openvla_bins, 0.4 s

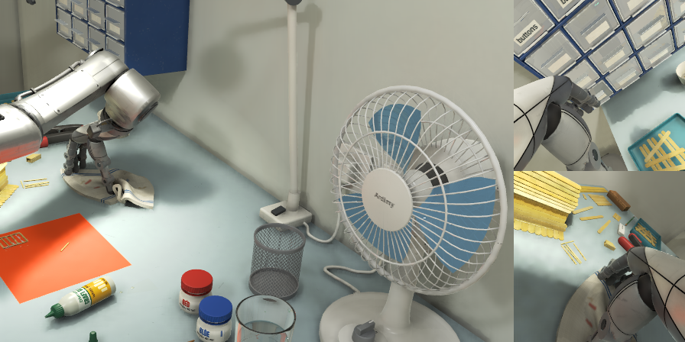R -338 15 1256, -11 89 45, -78 -36 52, 99, tips 9 -7 134, 25 109 136, 6 109 135, -12 109 131. L -603 -411 1489, -10 89 44, -79 20 -58, 104, tips 9 10 133, 25 -112 135, 7 -113 135, -11 -113 131. Camera 618, 9 -89 -44

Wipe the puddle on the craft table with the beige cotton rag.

116 120 140 128 128 128 202 128 139 130 127 121 129 128 125 128 128 124 128 128 128 128 128 128 128 255 128 128 128 128 128 128 128 128 128 128 128 128
